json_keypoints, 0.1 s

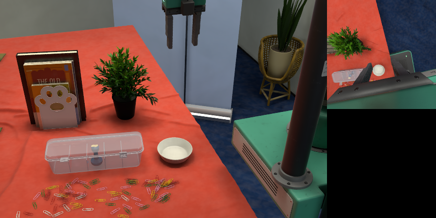R 389 264 301, 8 -1 -100, -3 -100 1, 64. Camera -611 615 746, 81 -24 -54, -28 -96 0
{"arm": {"points": [380.2, 265.4, 420.7, 390.8, 305.5, 300.6, 388.1, 221.8, 301.6]}}

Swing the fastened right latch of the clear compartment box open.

{"arm": {"points": [341.9, 304.0, 395.0, 358.5, 329.9, 275.9, 355.8, 276.2, 276.0]}}
